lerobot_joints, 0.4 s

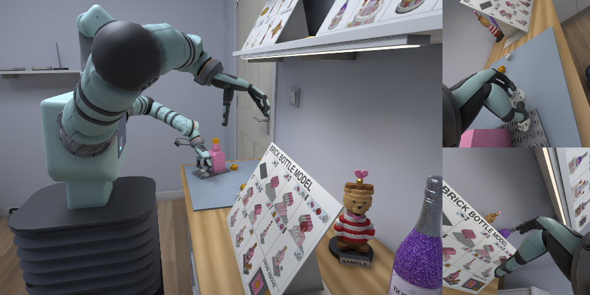R joints 121 87 -81 135 -148 123 -141, 413 -265 383, 16 -27 -95, 93 -27 23, 81, tips 13 -10 103, 18 89 104, 3 89 105. L joints 32 83 -48 126 87 -44 7, 381 244 55, 0 0 -100, -59 81 0, 16, tips 13 -19 91, 15 -58 91, 5 -37 58. Torso joints 273. Base. Camera 228 -883 504, 19 94 -29, 98 -20 -2
{"right_j1.pos": 121.1, "right_j2.pos": 86.6, "right_j3.pos": -81.0, "right_j4.pos": 135.0, "right_j5.pos": -148.0, "right_j6.pos": 123.1, "right_j7.pos": -140.6, "right_grip.pos": 100, "right_thumb_x.pos": 12.7, "right_thumb_y.pos": -10.3, "right_thumb_z.pos": 103.3, "right_index_x.pos": 17.8, "right_index_y.pos": 89.0, "right_index_z.pos": 104.3, "right_middle_x.pos": 3.4, "right_middle_y.pos": 89.5, "right_middle_z.pos": 105.3, "left_j1.pos": 32.5, "left_j2.pos": 82.9, "left_j3.pos": -48.4, "left_j4.pos": 125.5, "left_j5.pos": 86.6, "left_j6.pos": -43.6, "left_j7.pos": 6.7, "left_grip.pos": 20, "left_thumb_x.pos": 13.3, "left_thumb_y.pos": -18.6, "left_thumb_z.pos": 90.6, "left_index_x.pos": 14.5, "left_index_y.pos": -57.8, "left_index_z.pos": 91.3, "left_middle_x.pos": 5.3, "left_middle_y.pos": -37.1, "left_middle_z.pos": 57.8, "t1.pos": 273.4, "forward.pos": 0.0, "left.pos": 0.0, "turn_left.pos": 0.0}

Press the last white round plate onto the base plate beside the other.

{"right_j1.pos": 121.2, "right_j2.pos": 86.6, "right_j3.pos": -81.0, "right_j4.pos": 135.0, "right_j5.pos": -148.0, "right_j6.pos": 123.2, "right_j7.pos": -140.6, "right_grip.pos": 100, "right_thumb_x.pos": 12.6, "right_thumb_y.pos": -10.2, "right_thumb_z.pos": 103.3, "right_index_x.pos": 17.8, "right_index_y.pos": 89.0, "right_index_z.pos": 104.3, "right_middle_x.pos": 3.4, "right_middle_y.pos": 89.4, "right_middle_z.pos": 105.3, "left_j1.pos": 27.2, "left_j2.pos": 89.8, "left_j3.pos": -46.1, "left_j4.pos": 119.2, "left_j5.pos": 115.3, "left_j6.pos": -42.3, "left_j7.pos": -32.6, "left_grip.pos": 19, "left_thumb_x.pos": 12.9, "left_thumb_y.pos": -19.0, "left_thumb_z.pos": 90.3, "left_index_x.pos": 14.7, "left_index_y.pos": -56.5, "left_index_z.pos": 91.0, "left_middle_x.pos": 5.3, "left_middle_y.pos": -36.6, "left_middle_z.pos": 59.7, "t1.pos": 273.4, "forward.pos": 0.0, "left.pos": 0.0, "turn_left.pos": 0.0}
